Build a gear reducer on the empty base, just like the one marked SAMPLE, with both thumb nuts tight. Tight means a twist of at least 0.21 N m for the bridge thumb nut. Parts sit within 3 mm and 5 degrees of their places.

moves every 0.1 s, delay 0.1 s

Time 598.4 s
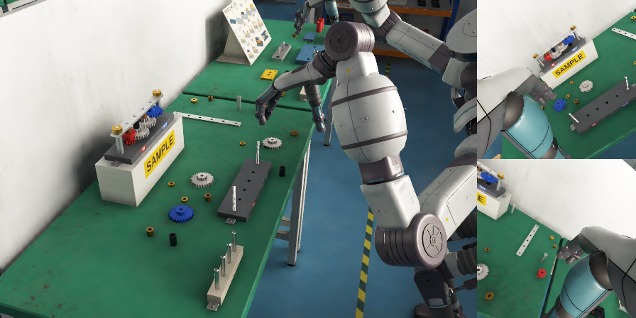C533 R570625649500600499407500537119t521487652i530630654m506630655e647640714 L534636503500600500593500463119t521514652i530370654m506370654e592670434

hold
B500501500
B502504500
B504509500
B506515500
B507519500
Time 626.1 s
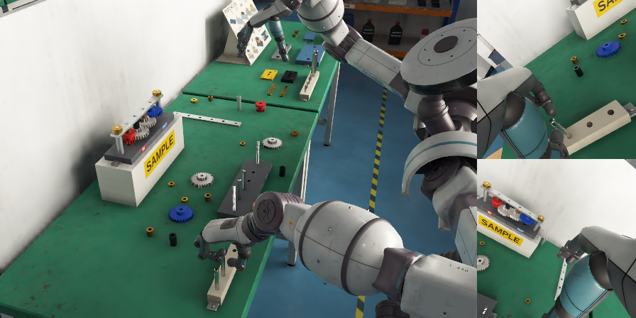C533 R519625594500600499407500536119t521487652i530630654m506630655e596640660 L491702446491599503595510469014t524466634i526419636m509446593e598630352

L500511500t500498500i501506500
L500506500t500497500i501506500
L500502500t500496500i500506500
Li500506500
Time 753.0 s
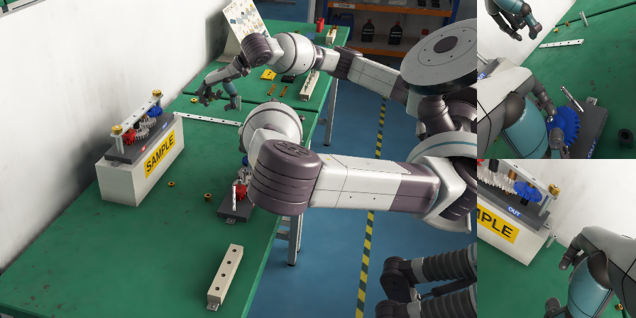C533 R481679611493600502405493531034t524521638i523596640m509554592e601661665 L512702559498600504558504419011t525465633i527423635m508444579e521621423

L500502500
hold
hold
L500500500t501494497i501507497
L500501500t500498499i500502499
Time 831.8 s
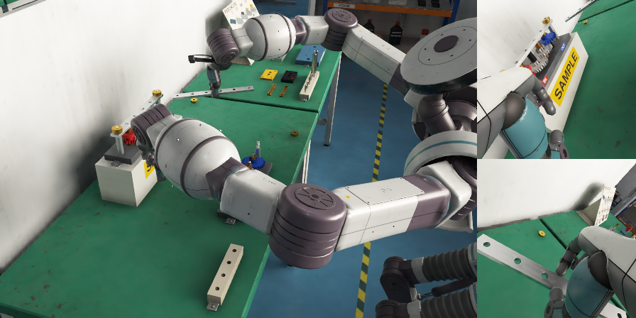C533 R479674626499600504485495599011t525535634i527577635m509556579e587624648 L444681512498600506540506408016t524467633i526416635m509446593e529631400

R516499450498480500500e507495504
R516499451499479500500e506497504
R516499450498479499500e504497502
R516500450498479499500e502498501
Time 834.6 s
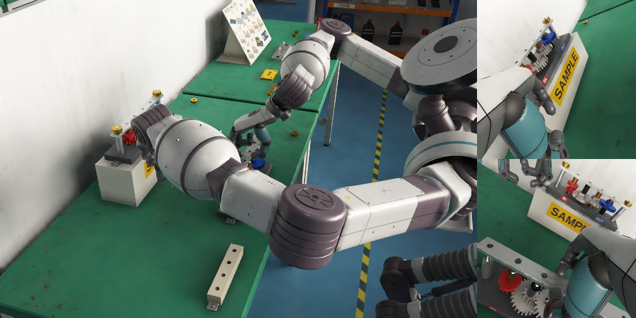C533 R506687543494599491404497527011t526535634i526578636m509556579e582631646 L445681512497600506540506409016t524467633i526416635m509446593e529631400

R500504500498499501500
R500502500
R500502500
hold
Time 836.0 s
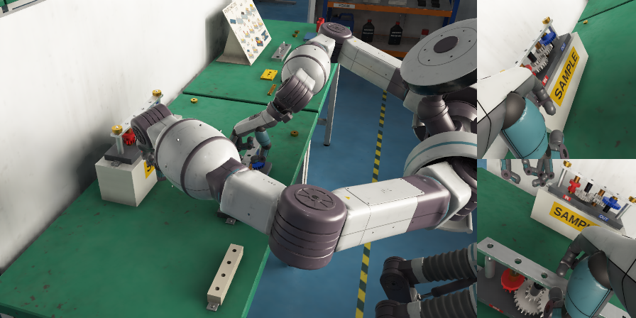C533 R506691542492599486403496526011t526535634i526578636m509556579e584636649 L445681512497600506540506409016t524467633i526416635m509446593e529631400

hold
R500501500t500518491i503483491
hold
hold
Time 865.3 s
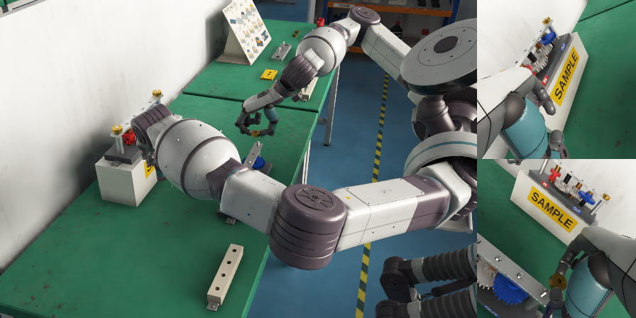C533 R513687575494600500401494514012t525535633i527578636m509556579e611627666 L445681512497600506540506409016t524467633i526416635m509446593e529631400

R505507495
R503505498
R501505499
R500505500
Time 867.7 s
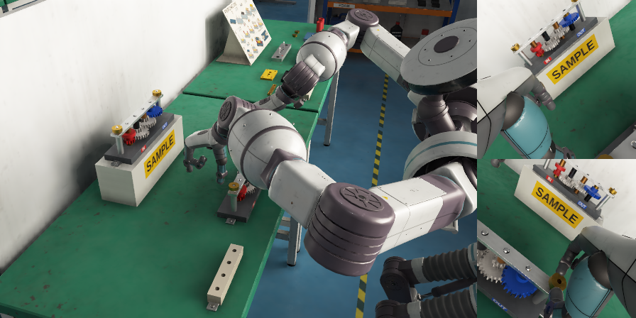C533 R515692574495600499401495514012t525535634i527578636m509556579e610629666 L479681510497600503588504453052t524491654i521393654m509446593e543621387

L533507499499481499500
L531511499499483499500
L528513500499485499500
L522515500499489498500
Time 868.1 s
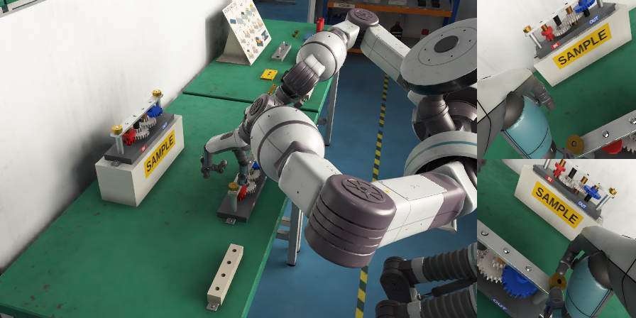C533 R515692574495600499401495514012t525535634i527578636m509556579e610628666 L492684510497600502597504476052t522491654i522393654m509446593e543618389

L515515500499492498500
L508513500499496499500
L504510500499498500500
L501505500
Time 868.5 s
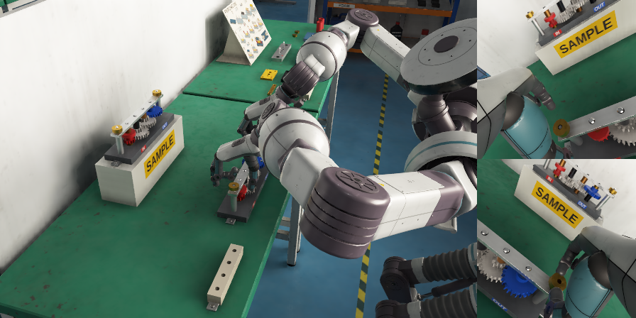C533 R515692574495600499401495514012t525535634i527578636m509556579e610628666 L498690510498600501599502486052t522491654i522393654m509446593e542616392

L500502500
hold
hold
R499502500
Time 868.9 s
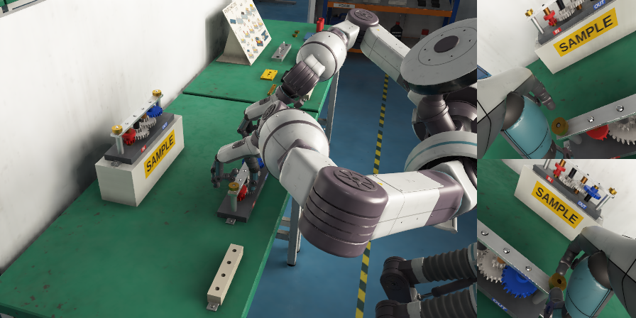C533 R515692574495600499401495514012t525535634i527578636m509556579e610628666 L498691510498600500599502486052t522491654i522393654m509446593e541616392

R499504500
R500505500
R500505500500501500500
R500504500500507500500
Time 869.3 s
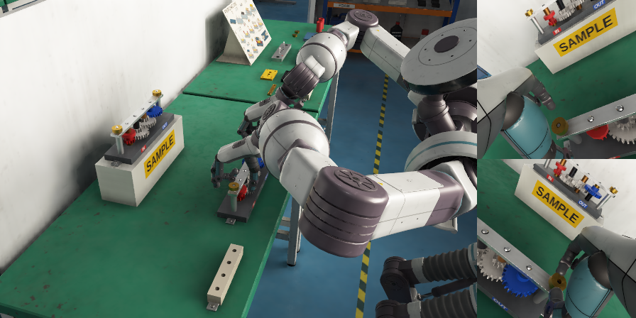C533 R515693574495600499401495514012t525535634i527578636m509556579e610629666 L498690510498600500599502486052t522491654i522393654m509446593e541616392

R500502500500514500500
R500502500500525500500e478489484
R501502500500534500500
R501502500501539499500e462485470
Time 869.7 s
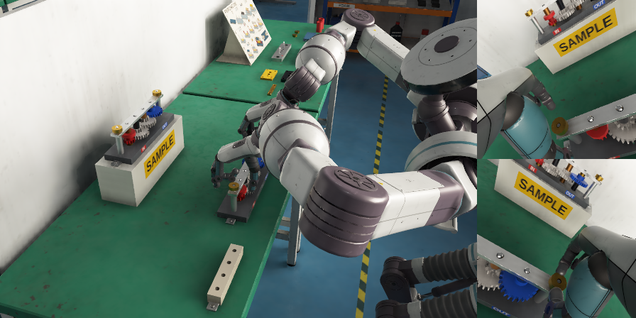C533 R515694574494600499407495537012t525535633i527578636m509556579e606628663 L498690510498600500599502486052t522491654i522393654m509446593e541616392

R501502500501538499500
R501501500502531499500e468489471
R500502500502522499500
R500501500501512499500
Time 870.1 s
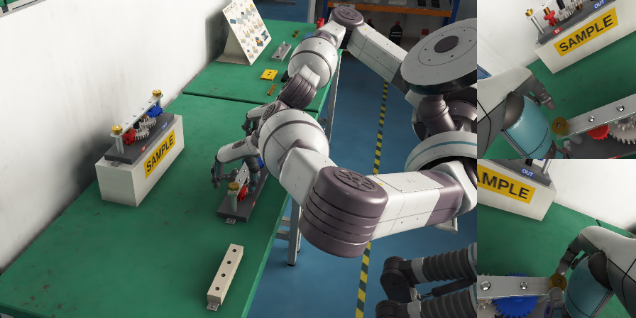C533 R516694573495600502434495575012t525535633i527578636m509556579e593623653 L498691510498600500599502486052t522491654i522393654m509446593e541616392

hold
hold
hold
hold
Rt501504498i500495498 L500501500500497500500
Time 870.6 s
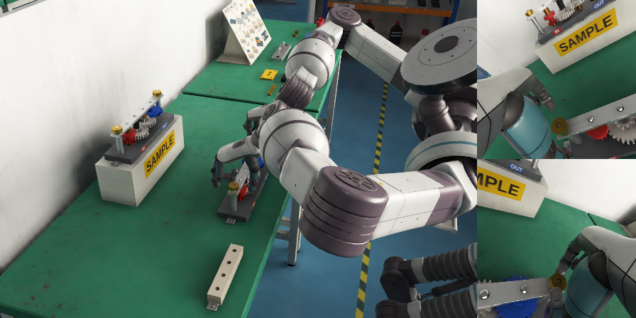C533 R516694573496600503440495579012t525535633i527578636m509556579e590623650 L498690510498600500599502486052t522491654i522393654m509446593e541616392

R500500501t501500500i500499500 L500501501500494500500
Rt500499500i500501500 L500501501500492500500
R499499501500497500500 L500501501500491500500
R499497500500482499500t499499500i500501500 L500501500500491500500
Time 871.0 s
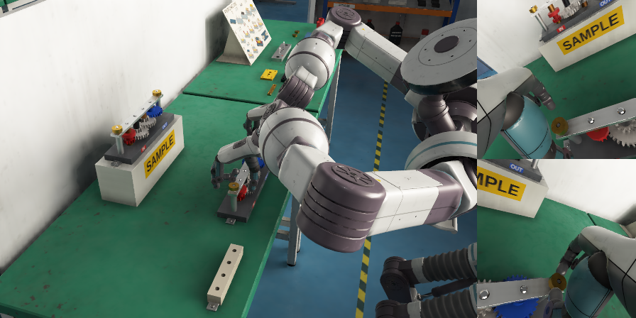C533 R516693573496600503439495579013t525534634i526579636m509556579e590622650 L498691510498600500600502493052t522491654i522393654m509446593e540615395

R499495500500464499500t500499500e532504526 L499501499500492499500
R499493501500454499500t500495500i500505499m500500501e544508535 L494499493499495498500e499503498
R500491501500452500500t500492499i499511499m500499506e546512535 L487498487499498497500
R500492500499456500500t499489502i498513499m500498509e542516531 L478499483
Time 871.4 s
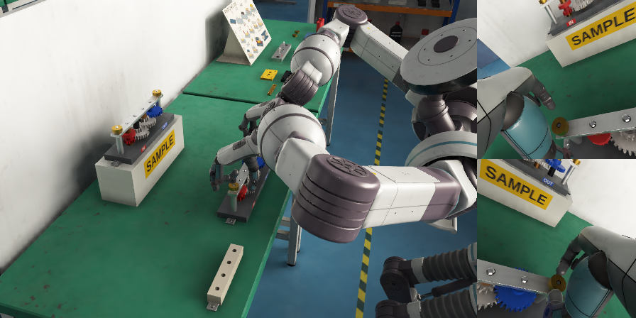C533 R516692573497600502413496550017t525531634i526581636m509556579e599624658 L497691509499600500600501504052t522491654i522393654m509446593e539613397

R498493500499463499500t496490509i497511505m500498509e533515524 L473501485
R493495503498475498500t496491514i497508510m500500507e520509514 L476501492
R488496505498486497500t498492515i497509516m500501505 L483501499
R484498508499494498500t502491510i498506513 L491500502
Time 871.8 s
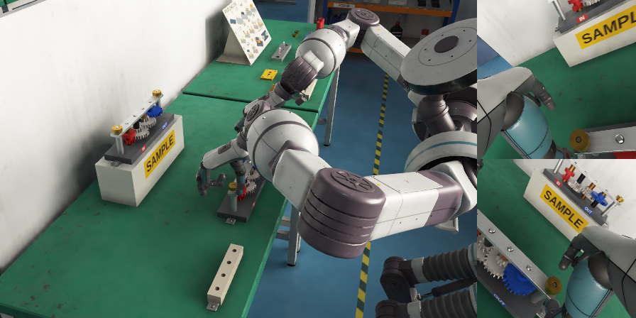C533 R515689574498600501400498502036t522518642i523596641m509554589e611628667 L488691503501600499600499504052t522491654i521393654m509446593e540617393

R484500508t502493506i499504508
R486501505t501497502i500505503m500500501
R489500502499500501500
R494500500t500499500 L500500500
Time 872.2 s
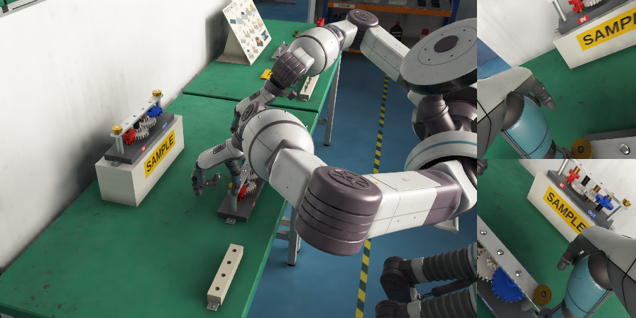C533 R508689576500600501400500496050t523510653i521605654m509555593e609630666 L486691504501600499600499504052t522491654i521393654m509446593e540617394

Rt499499500
hold
Rt499501500
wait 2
R499500496 L498500504
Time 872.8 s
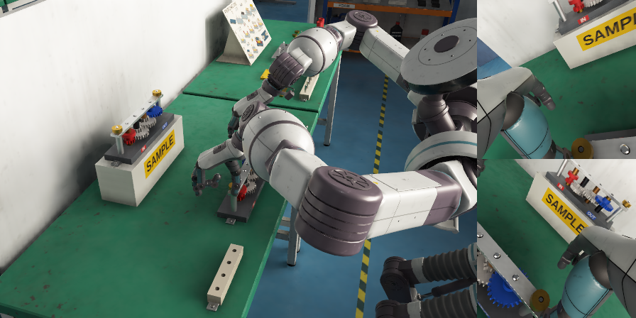C533 R507689576499600500400499496052t521508653i521607654m509554593e609630666 L486691504501600499600499504052t522491654i521393654m509446593e540617394

R498500493 L496500507
R499500491 L493500507
R500500492 L492500505
R501500491t505503501 L492499504
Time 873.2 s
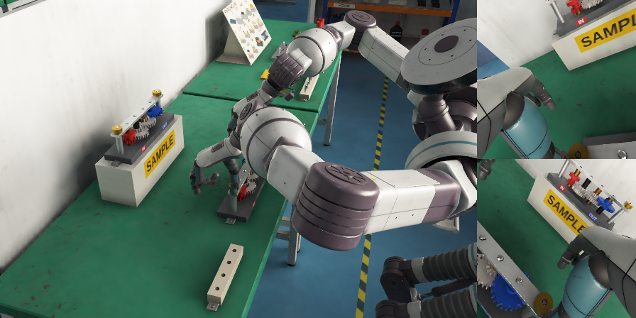C533 R507689574499600500400499496055t517505653i521607654m509554593e608630665 L484691506501600499600499503053t517493653i521393654m509446593e538616396

R500500491t506505501e495493495 L493500505t507498500
R499500491t507507501e494495495 L494500507t508498500
R498500492t507509501e493496494 L495500509t509498500
R496501492t507510501 L496500510t510500500
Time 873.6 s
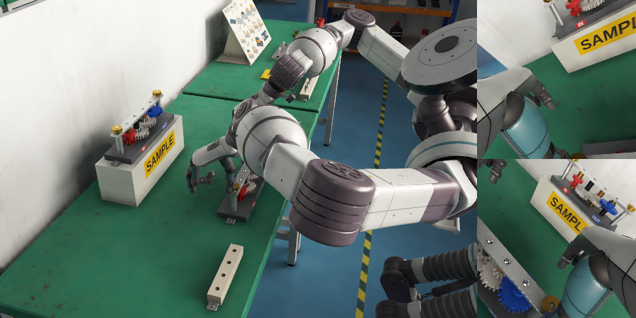C533 R507689571499600500400499496057t520503653i521607654m509554593e606628664 L482691507501600499600499503050t517489653i521393654m509446593e537615398

R494500493t505511501 L498500510t511502501
R493500495t502512500 L500500510t511505501
R493500496t499511500 L502500510t508507501
R493500497t497509500 L504501509t505509500
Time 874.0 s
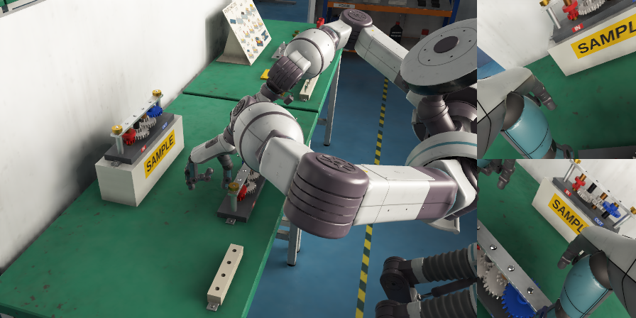C533 R506689568499600500400499496052t528508654i521607654m509554593e603628662 L481691511501600499600499503046t525485653i521393654m509446593e536614401

R492500498t495507500 L505501508t501510500
R492501500t494505500 L506501507t498509500
R492501502t493502499 L507501505t496509499
R492500503t493500499 L508501503t495508499
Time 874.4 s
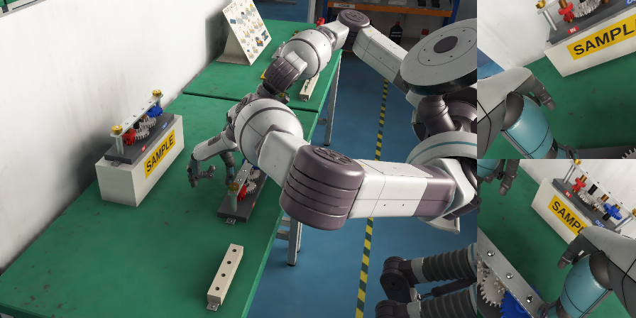C533 R502689567499600500400499497045t526516654i521607654m509554593e600628660 L483691514501600499600499504051t528491654i521393654m509446593e534612404

R492500504t493497499 L509500502t494507499
R493500506t493496500 L509500501t493506499
R494500507t493495500 L509500500t492505499
R496500508t493494500 L508500498t492503499
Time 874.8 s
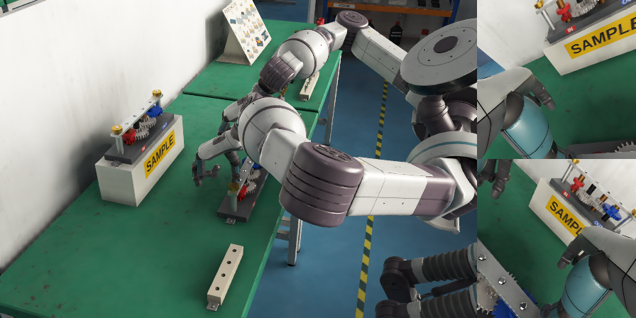C533 R499689569499600500400499497046t523515653i521607654m509554593e600629660 L485691515501600499600499504056t525495653i521393654m509446593e534612405

R497500508t493493499 L508500496t492501500
R499501509t494493499 L507500494t493499500
R500501509t495492499e506500504 L506500494t493497500
R502501509t496491500e507498504 L505500493t494496500
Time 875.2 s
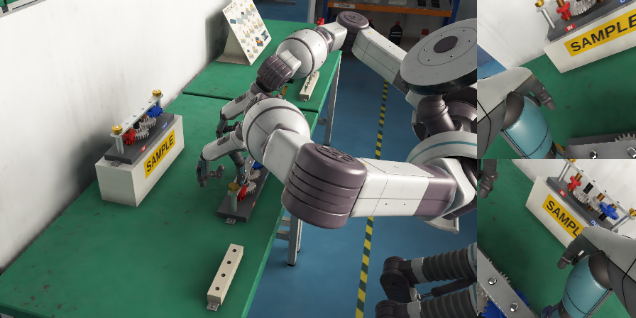C533 R498689572499600500400499497047t519514653i521607654m509554593e601629661 L489691514501600500600499504058t521497653i521393654m509446593e535612403

R503501509t498490500 L504500492t495494500
R505501508t499490500 L502500491t496494500
R506500507t501490499 L501500491t497493500
R507500505t503491499 L499500491t498492500e503508491
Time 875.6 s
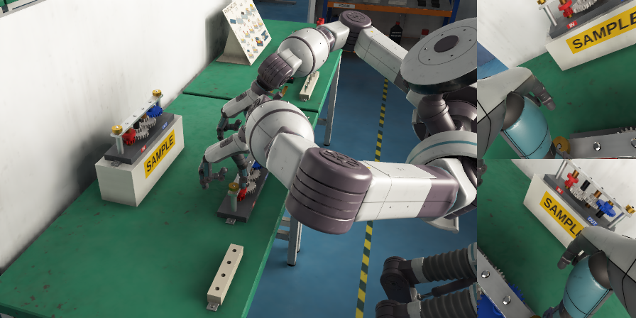C533 R499689575499600500400499496050t516510653i521607654m509554593e603629662 L490691511501600499600499504057t519496653i521393654m509446593e537612401

R508500504 L498500491t498492500
R509501502t505493500 L496500491t499491500
R509500501t505495500 L495499492t500491500
R509500500t506497500 L494499492t501491501
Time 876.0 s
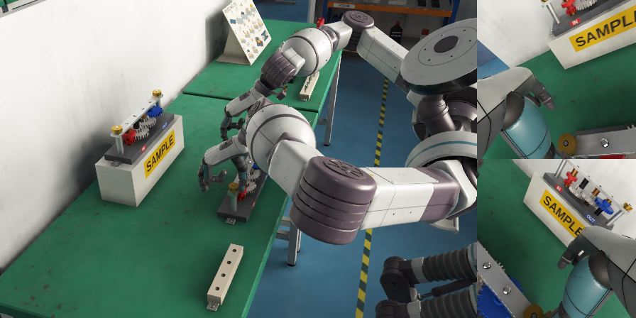C533 R502689577499600500400499496056t517505653i521607654m509554593e606630664 L490691508501600499600499504055t518494653i521393654m509446593e538614398

R508500498t507499501 L492500494t502491501
R508500497 L491500495t503491501
R507500495t507501501 L491500497t504492500
R506500495t507503501 L491500498t506493500
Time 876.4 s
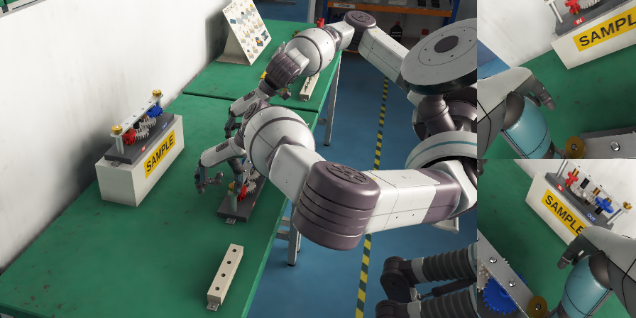C533 R505689576499600500400499496058t519503653i521607654m509554593e608630665 L487691506501600499600499504051t517490653i521393654m509446593e539615396

R505501493t506504500 L491500500t506495500
R504500492t506505500 L491500502t507498500
R503500491t506506500 L492500503
R501500491t506507501e496493496 L492500505t507501501
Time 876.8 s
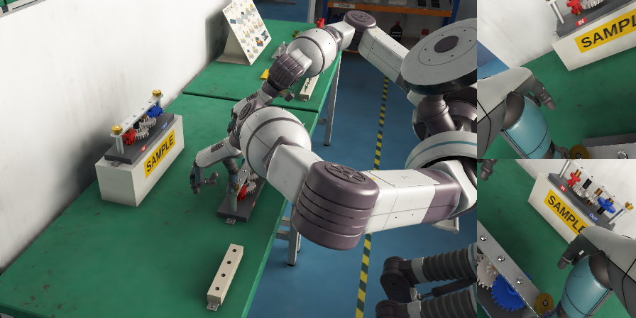C533 R507689574499600500400499496058t521503653i521607654m509554593e608630665 L484691506501600499600499503046t519486653i521393654m509446593e539616396

R500500492t505509501e494494494 L493500506t507502501
R498500492t504510501 L494500507t507504501
R497500493t502511500 L496500508t508505500
R495500493t501511500 L497500510t508506500
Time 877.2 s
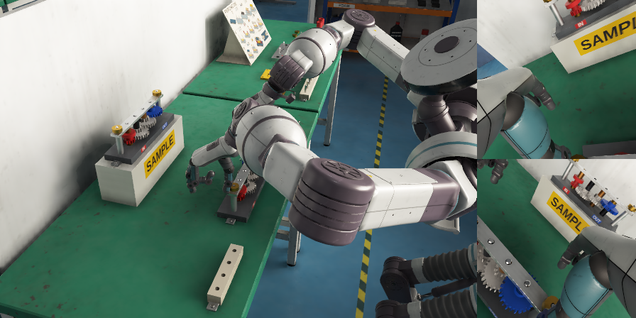C533 R507689570499600500400499496056t526505653i521607654m509554593e605628663 L481691508501600499600499503046t520485653i521393654m509446593e537615399

R494500494t499511500 L499500511t508508500
R493500495t497511500 L501500510t506509500
R493500497t496510500 L503501509t504510500
R492500498t494508500 L505501508t501511500
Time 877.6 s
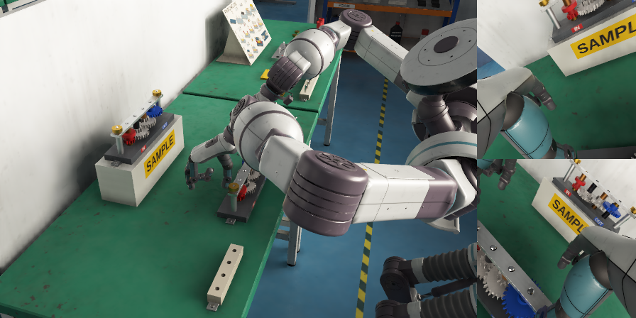C533 R505689568499600500400499496051t527510653i521607654m509554593e603628662 L481691511501600499600499503047t526486654i521393654m509446593e535614401

R492500499t493506500 L506501508t499511499
R492500501t493504500 L507501506t497512499
R492500503t493502500 L508501505t495511499
R492500504t493500499 L509500503t494509499
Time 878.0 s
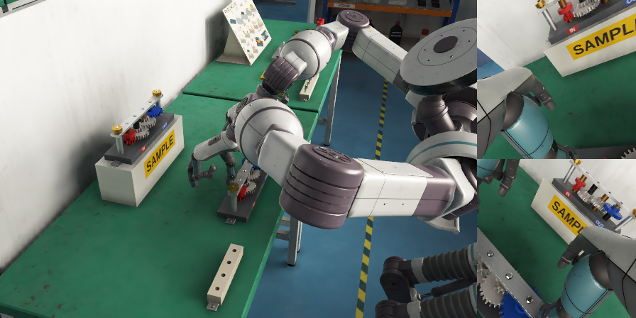C533 R502689567499600500400499497046t525515654i521607654m509554593e601628660 L482691514501600499600499504052t528491653i521393654m509446593e534612404

R492500505t492498499 L509500501t492507499
R493500506t491497499 L509500500t492504499
R495500507t492495499 L508500499t492502499
R497500508t493494499e503498501 L508500497t492500499
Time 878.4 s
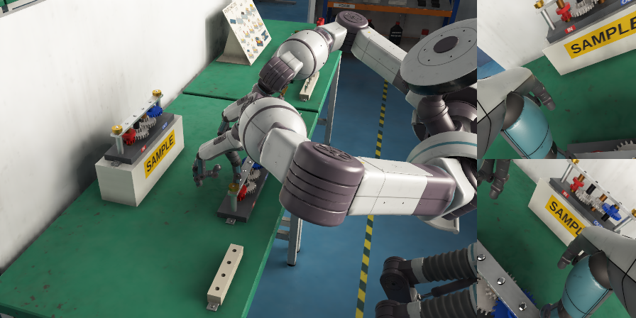C533 R499689569499600500400499497045t521515653i521607654m509554593e600629660 L486691515501600499600499504058t524497653i521393654m509446593e534611405

R498500509t495493500 L507500495t493499500
R499500509t495492500 L507500494t493497500
R500500509t497491500 L506500493t494496500
R502501509t498491499 L504500492t495494500
